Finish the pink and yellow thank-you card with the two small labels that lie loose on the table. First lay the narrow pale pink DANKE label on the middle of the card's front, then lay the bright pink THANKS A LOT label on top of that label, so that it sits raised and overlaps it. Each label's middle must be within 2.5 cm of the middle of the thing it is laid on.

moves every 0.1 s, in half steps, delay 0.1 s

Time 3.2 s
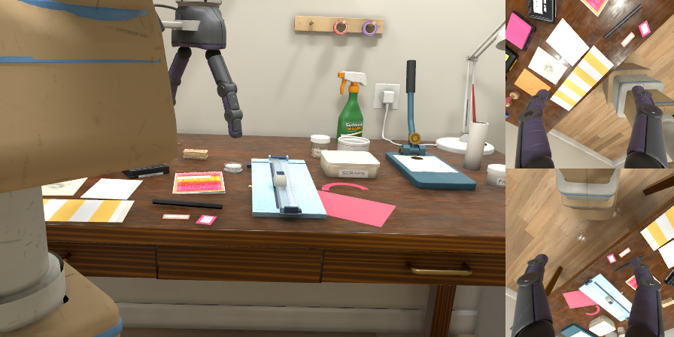C516 R483529410500600500429500570126t500426646i500574647e520449375 L429526458500600500571500430126t500575646i500426647e383447480

R500498496 L500496496
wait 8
L502500496500502500500t500499500i500501500
L515516493500510500500t500488500i500512500e520502502
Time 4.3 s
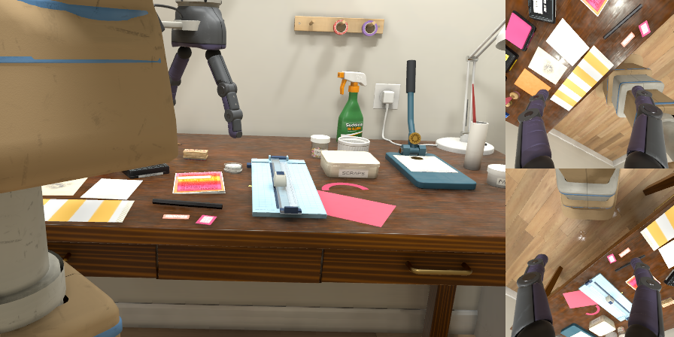C516 R483529410500600500429500570126t500426646i500574647e520449375 L430527458500600500570500429126t500574646i500426647e383447480

L529534489500520500500e542500502
L546546485500528500500t500489500i500511500e564502503
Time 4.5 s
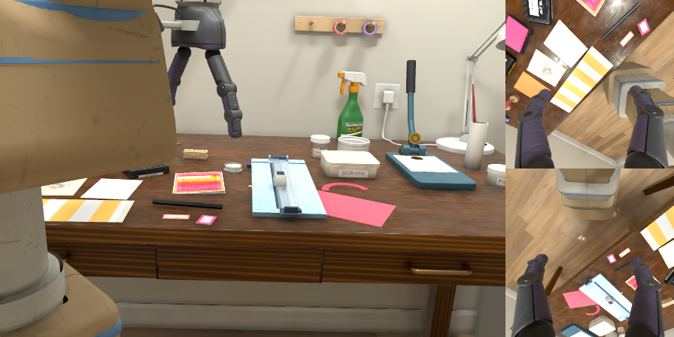C516 R483529410500600500429500570126t500426646i500574647e520449375 L433531458500600500565500424113t500565646i500436647e388447480

L556550482502534498500t500493500i500510500
L560552480502536498500t500494500i500511500
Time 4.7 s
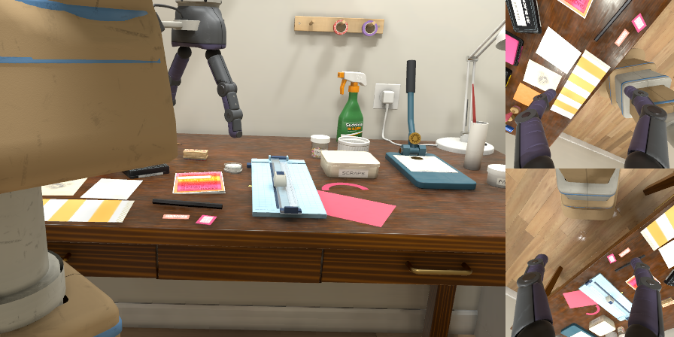C516 R483529410500600500429500570126t500426646i500574647e520449375 L439536456499600500555500417104t500561646i500440647e396448480

L560554480500536498500t500495500i500511500
L558556482500536498500t500494500i500511500
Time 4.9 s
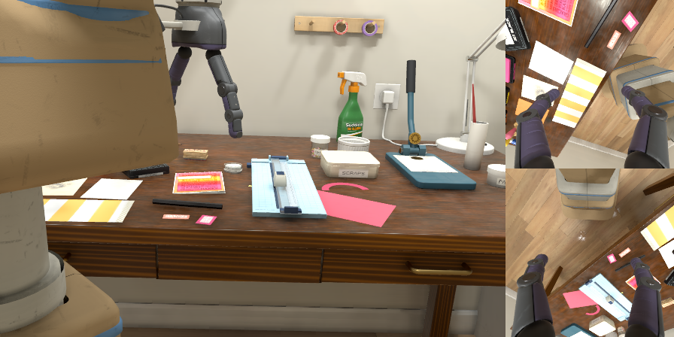C516 R483529410500600500429500570126t500426646i500574647e520449375 L445543454499600500544500410093t500557646i500447647e405452480

L558558480500536498500t500493499i500511496
L556562482500536498500t500493500i500511493
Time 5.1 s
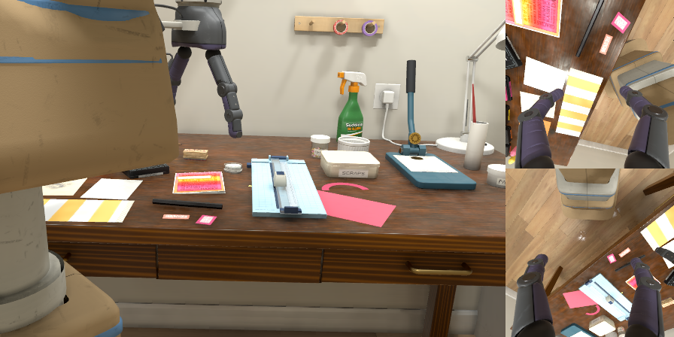C516 R483529410500600500429500570126t500426646i500574647e520449375 L451549452499600500531500405082t500553646i500454646e413456479

L552564483500536498500t500492500i500512487
L544568486500536498500t500492498i500512487
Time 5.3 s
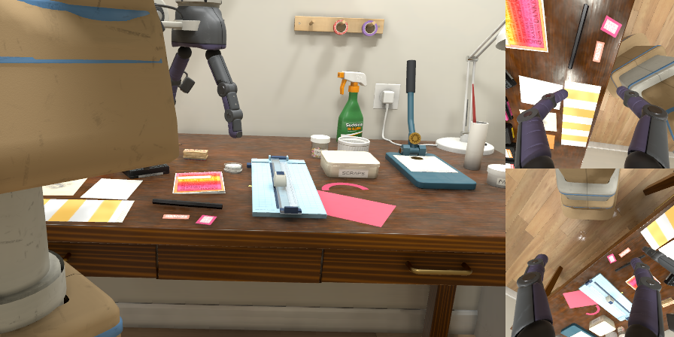C516 R483529410500600500429500570126t500426646i500574647e520449375 L457557451499600500518500402070t500549646i500462640e420461477

L533568487502534496500t500492494i500511490
L523562492502522496500t500492491i500510495
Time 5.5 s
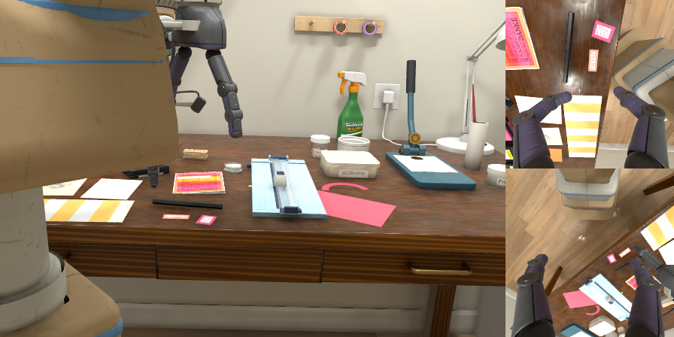C516 R483529410500600500429500570126t500426646i500574647e520449375 L461565450499600500505500400056t500543644i500470632e424467475

L513552495500510498500t500491489i500509499e521532488
L504528496500504498500t500489489i500505500e509516495
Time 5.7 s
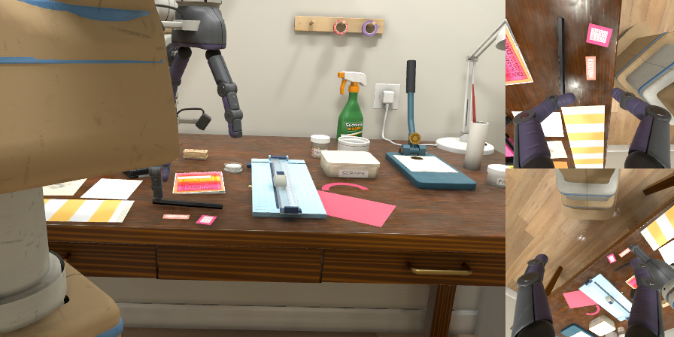C516 R483529410500600500429500570126t500426646i500574647e520449375 L463571449499600500501500400046t500537637i500475631e427470474

Lt500491493i500505500
Lt500493496
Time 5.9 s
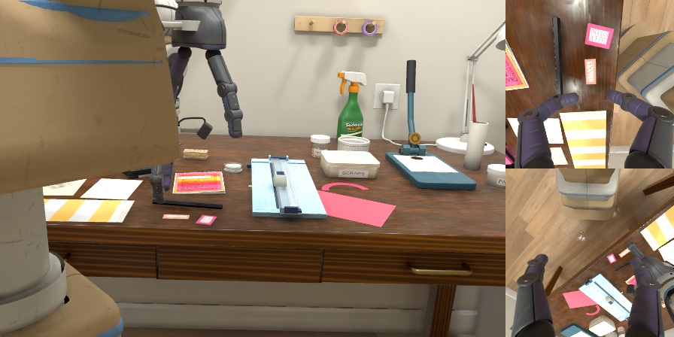C516 R483529410500600500429500570126t500426646i500574647e520449375 L463572449500600500500500400036t500530631i500477631e427471474

Lt500495499
Lt500495500
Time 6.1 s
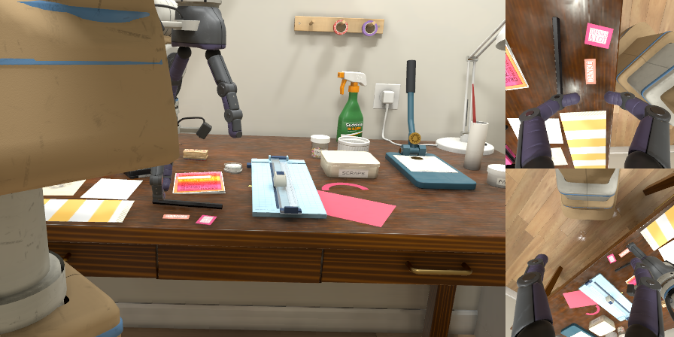C516 R483529410500600500429500570126t500426646i500574647e520449375 L463572449500600500500500400031t500527630i500479631e427471474

Lt500496500
L500496496t500494498i500504498
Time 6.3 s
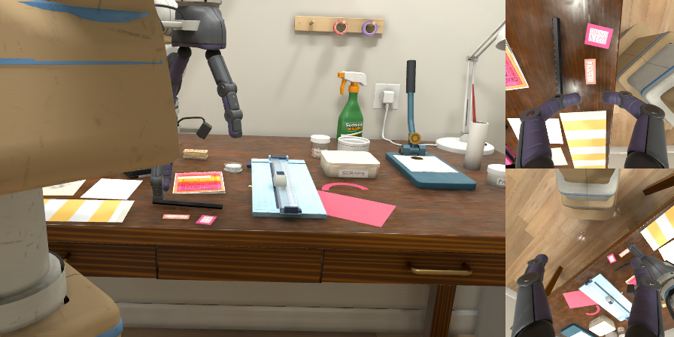C516 R483529410500600500429500570126t500426646i500574647e520449375 L463572449500600500500500400028t500524630i500480630e427471474

Lt500496500i500501500
L500494496t500497499i500506498
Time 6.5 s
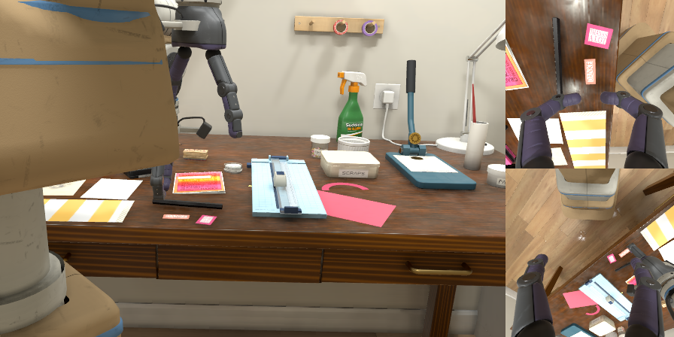C516 R483529410500600500429500570126t500426646i500574647e520449375 L463572449500600500500500400023t500521629i500482630e427471474

Lt500500501i500498501
Li500498501
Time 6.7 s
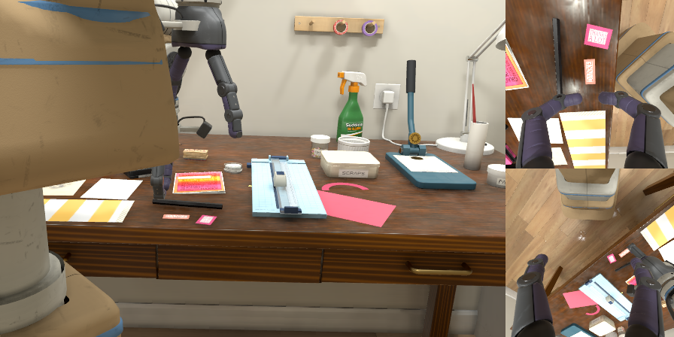C516 R483529410500600500429500570126t500426646i500574647e520449375 L463571449500600500500500400020t500520629i500483629e427471474

hold
L498506496
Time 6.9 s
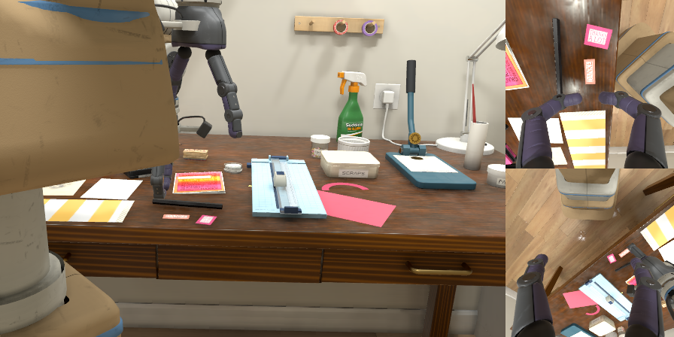C516 R483529410500600500429500570126t500426646i500574647e520449375 L463571449500600500500500400024t500521630i500481630e427471474

L498522496
L498532496
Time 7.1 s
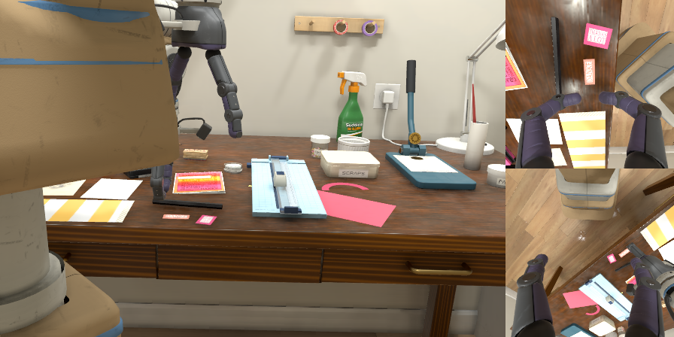C516 R483529410500600500429500570126t500426646i500574647e520449375 L463574449500600500500500400024t500521630i500480631e427472473

L498536496
L500528498
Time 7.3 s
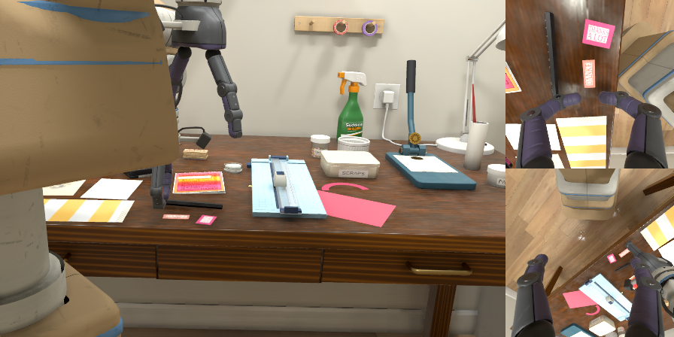C516 R483529410500600500429500570126t500426646i500574647e520449375 L463578449500600500500500400024t500521630i500480631e428476473

L500520498500500500500
L498512498
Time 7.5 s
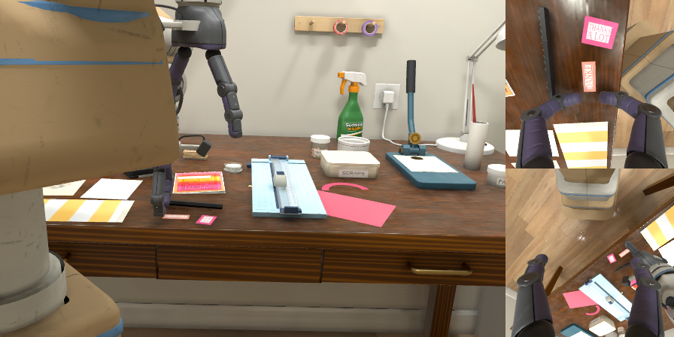C516 R483529410500600500429500570126t500426646i500574647e520449375 L463581449500600500500500400024t500521630i500480631e428477472

L498504498
hold
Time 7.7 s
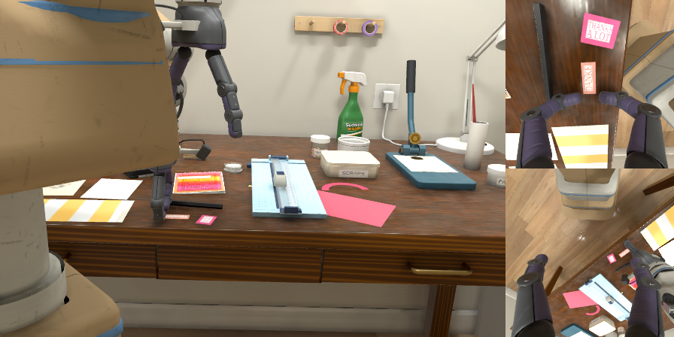C516 R483529410500600500429500570126t500426646i500574647e520449375 L463582449500600500500500400024t500521630i500480631e428478472

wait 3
L500500498
L500502498
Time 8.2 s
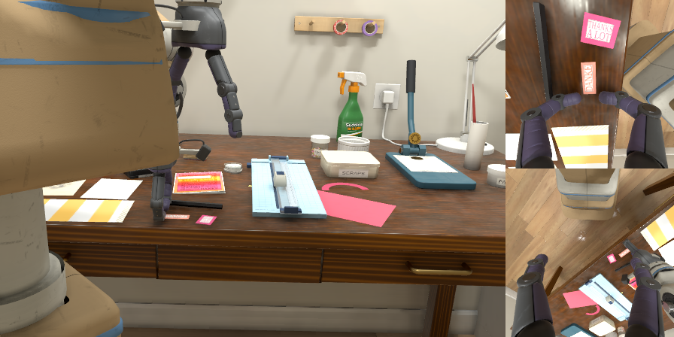C516 R483529410500600500429500570126t500426646i500574647e520449375 L463582449500600500500500400024t500521630i500480631e428478472

L500502498
L500502496
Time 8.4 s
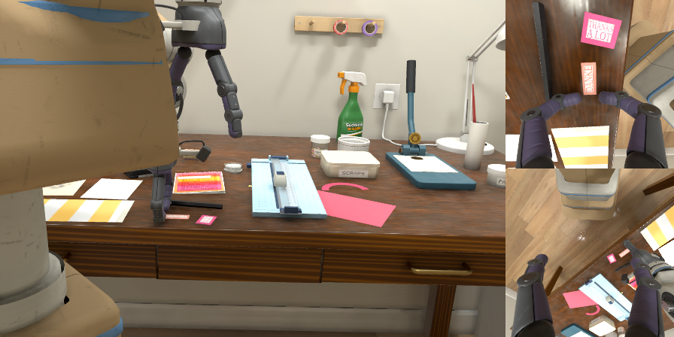C516 R483529410500600500429500570126t500426646i500574647e520449375 L463582449500600500500500400024t500521630i500480631e428479472

hold
hold
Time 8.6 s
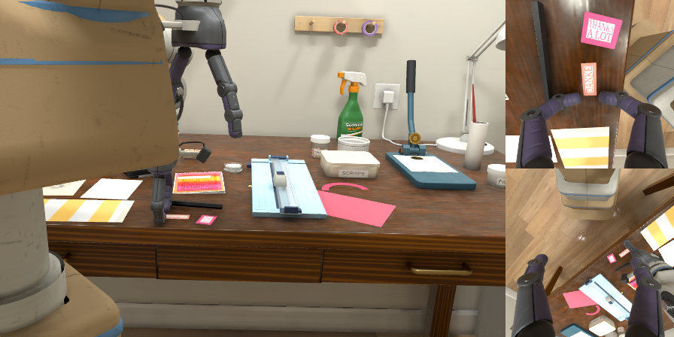C516 R483529410500600500429500570126t500426646i500574647e520449375 L463583449500600500500500400024t500521630i500480630e428479472

L500500498t500495500i500505500
hold
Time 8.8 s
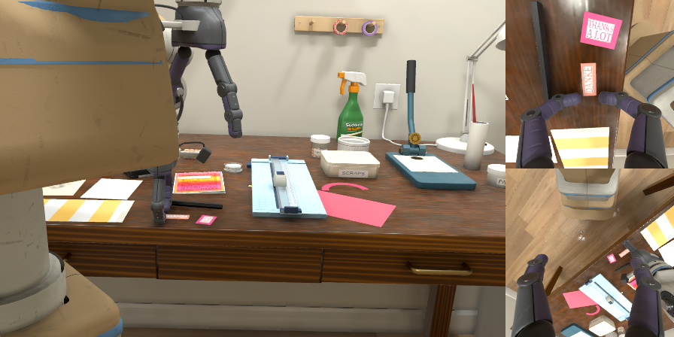C516 R483529410500600500429500570126t500426646i500574647e520449375 L463583449500600500500500400023t500520630i500481630e428479472

Lt500495500
L498498498i500505500
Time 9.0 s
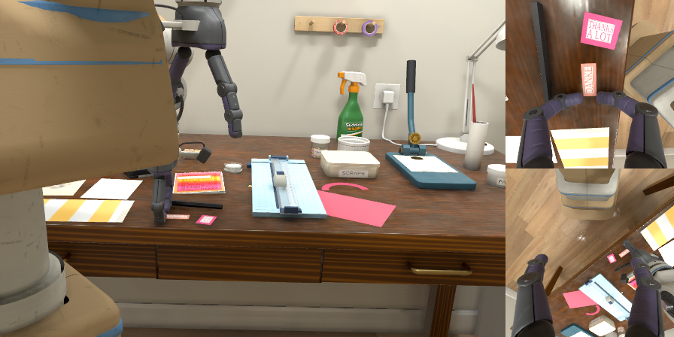C516 R483529410500600500429500570126t500426646i500574647e520449375 L463583449500600500500500400015t500516630i500484630e428479472

Lt500503501
Li500502500
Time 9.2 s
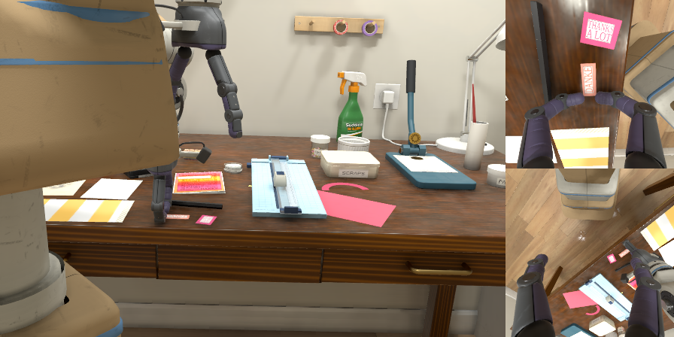C516 R483529410500600500429500570126t500426646i500574647e520449375 L463583449500600500500500400014t500516630i500485630e428479472

Lt500499499i500503498
Lt500495498i500507496
Lt500492496i500511494
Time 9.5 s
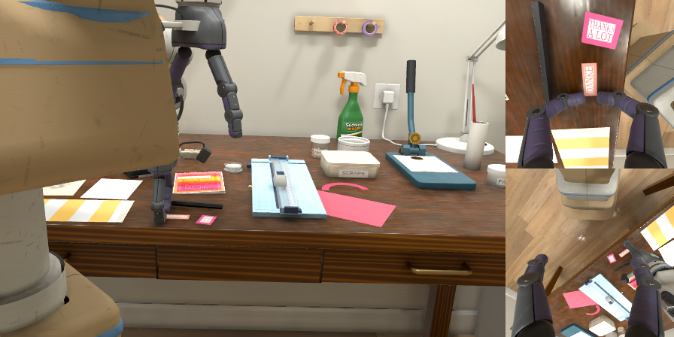C516 R483529410500600500429500570126t500426646i500574647e520449375 L463583449500600500500500400014t500516629i500486630e428479472

L500496498
L500494496i500512494
L500492496t500492496
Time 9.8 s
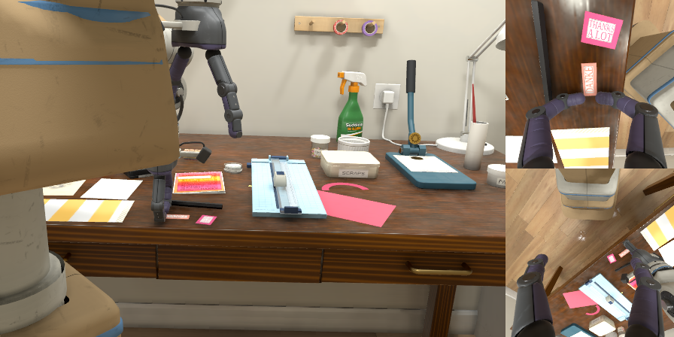C516 R483529410500600500429500570126t500426646i500574647e520449375 L463583449500600500500500400014t500516630i500486630e428479472

L500490496i500513493
L502488496500500502500
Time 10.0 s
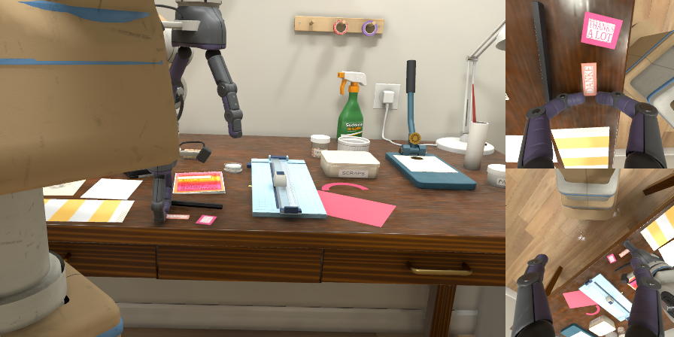C516 R483529410500600500429500570126t500426646i500574647e520449375 L463582449500600500500500400013t500516630i500486631e428478472

L504490496499500508500
L506492497500500516500
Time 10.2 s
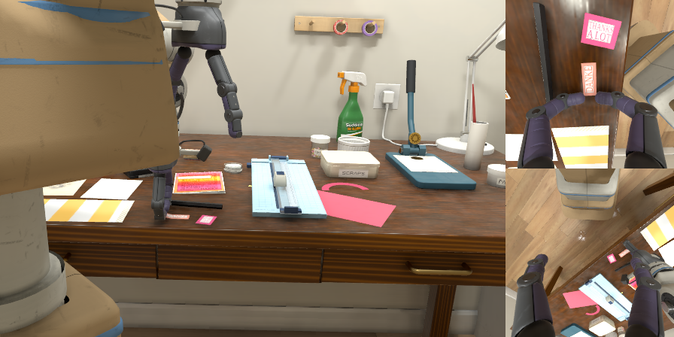C516 R483529410500600500429500570126t500426646i500574647e520449375 L463582449498600500500500400013t500516630i500486631e430478471

L510494497500500522500
L512494497499500526500
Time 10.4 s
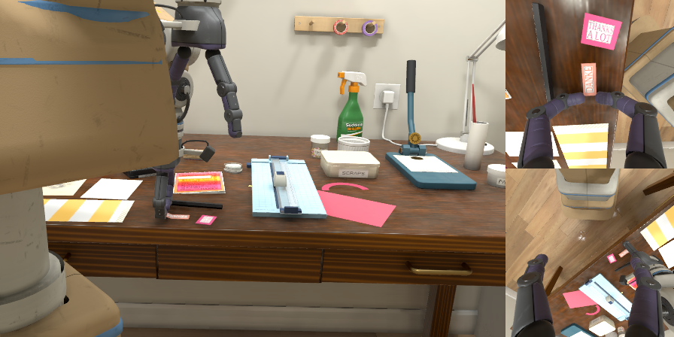C516 R482529410500600500429500570126t500426646i500574647e520449375 L463581449491600500500500400013t500516630i500486631e434478468

L512496497501500526500
L510498497502500524500
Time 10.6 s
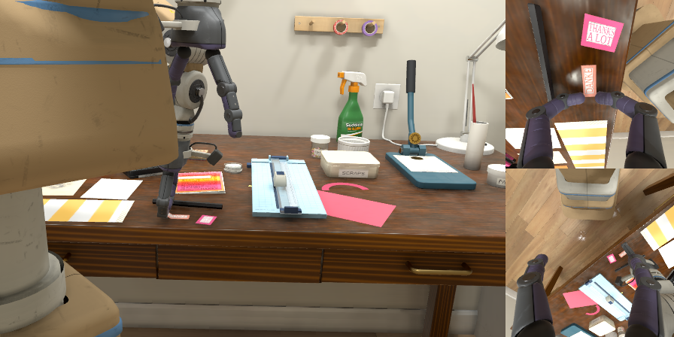C516 R483529410500600500429500570126t500426646i500574647e520449375 L464581449481598499500499400013t500516630i500486631e440478463

L508498497501500514500
hold
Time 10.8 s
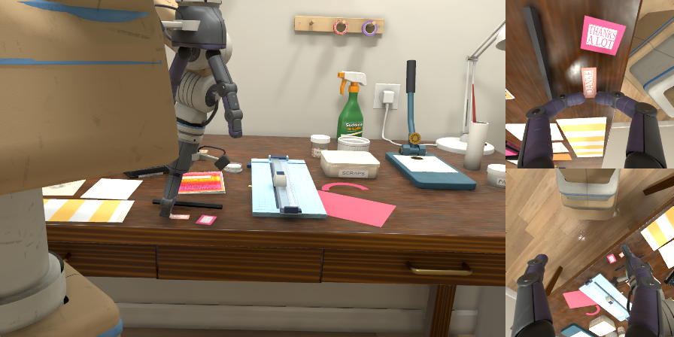C516 R483529410500600500429500570126t500426646i500574647e520449375 L465581449473596500500500400013t500515630i500486631e444479459

hold
L502498498501500508500t500491495i500516491
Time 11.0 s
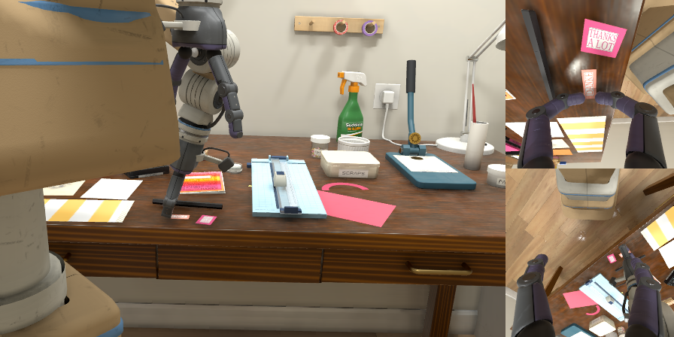C516 R483529410500600500429500570126t500426646i500574647e520449375 L465581449472596500500500400013t500516630i500486631e444479459

L504496496500500516500t500486492i500523485
L504492496501500514500t500485490i500524483
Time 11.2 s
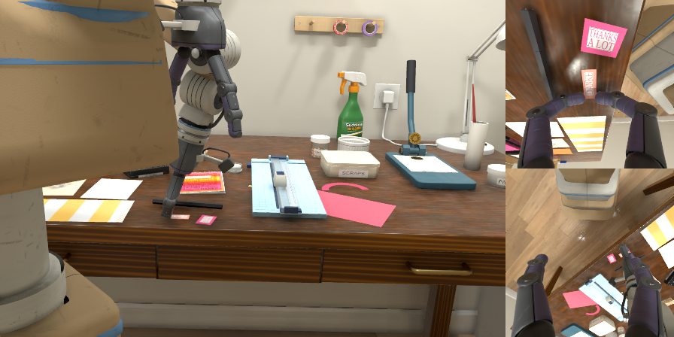C516 R482529410500600500429500570126t500426646i500574647e520449375 L465580449468595500500500400013t500516630i500486631e448480454

L502490496501500508500t500484490i500525482
L500490498500500504500e514492483
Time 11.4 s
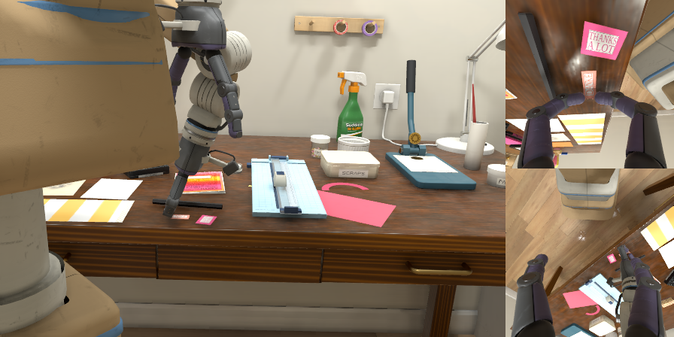C516 R483529410500600500429500570126t500426646i500574647e520449375 L465580449464593500500500400013t500515630i500485631e450481452

L500486498e511488491
L502482498e507488495
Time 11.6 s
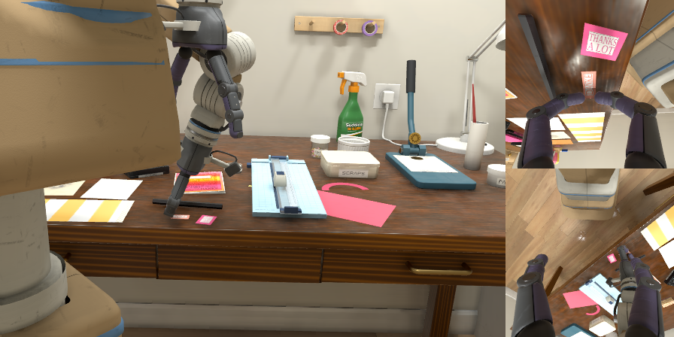C516 R483529410500600500429500571126t500426646i500574647e520449375 L466579449462593499500499400013t500515631i500486631e450479451

L502484498
L504486498
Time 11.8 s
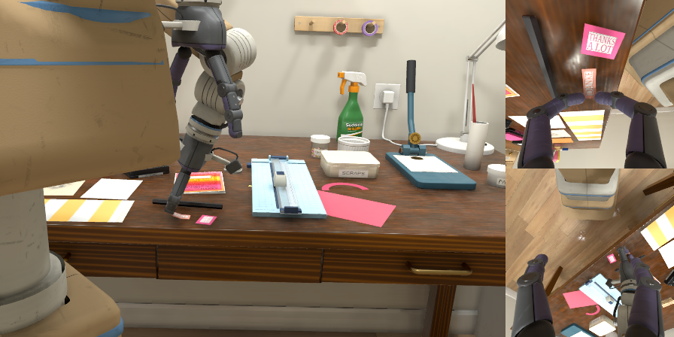C516 R483528410500600500429500570126t500426646i500574647e520449375 L466578449463593499500499400013t500515631i500486631e451478451

L504486498
L504484496
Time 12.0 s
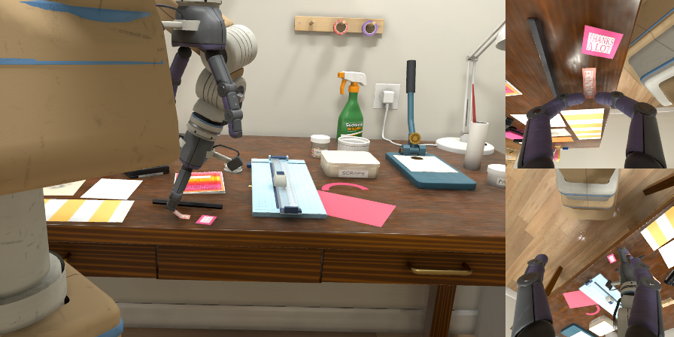C516 R483529410500600500429500570126t500426646i500574647e520449375 L467577449463593499500499400013t500515631i500486631e451477451

L504484496
L502488498
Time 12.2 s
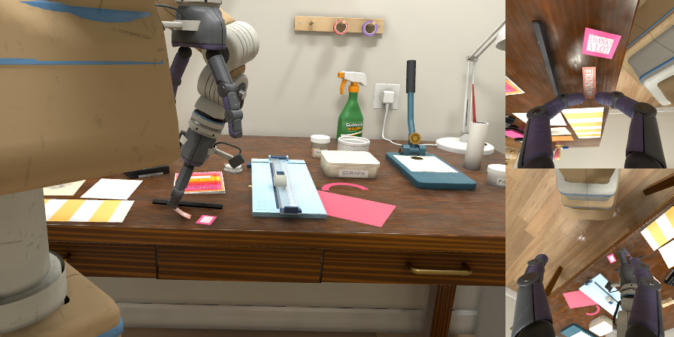C516 R483529410500600500429500570126t500426646i500574647e520449375 L468575449463593499500499400013t500515631i500486631e451476450

hold
hold
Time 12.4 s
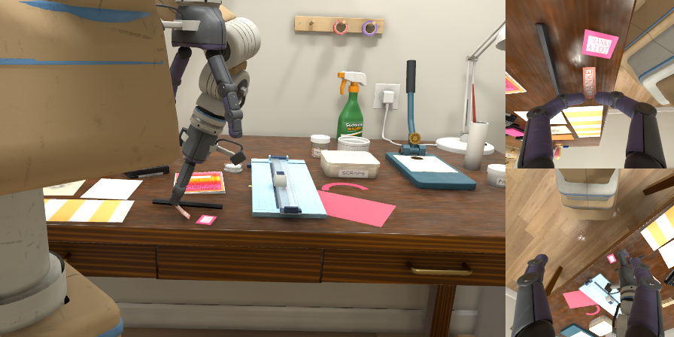C516 R483529410500600500429500570126t500426646i500574647e520449375 L468574449463593499500499400013t500515631i500486631e451476450

hold
hold
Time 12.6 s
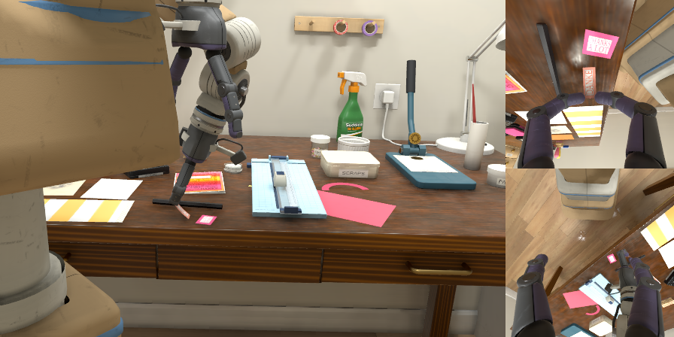C516 R483529410500600500429500570126t500426646i500574647e520449375 L468574449463593499500499400013t500515631i500486631e451476450

hold
L496498498
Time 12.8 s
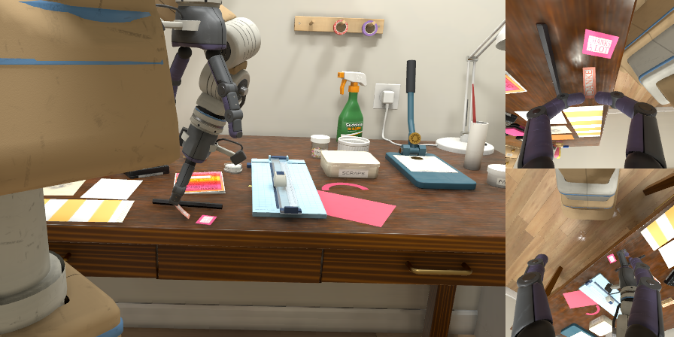C516 R483529410500600500429500570126t500426646i500574647e520449375 L468574449463593499500499400013t500515631i500486631e451476450

hold
hold
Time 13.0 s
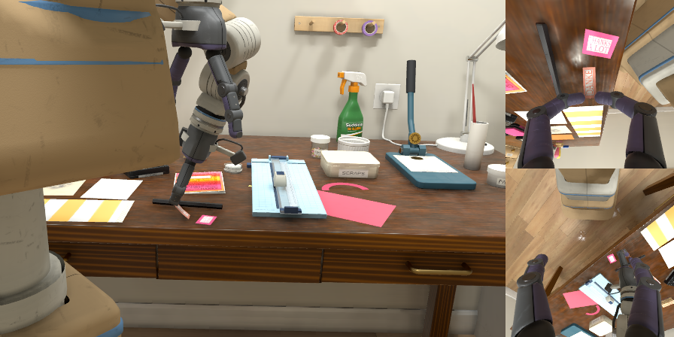C516 R483529410500600500429500570126t500426646i500574647e520449375 L468574449463593499500499400013t500515631i500486631e451476450

hold
L502486498t500487491i500522485
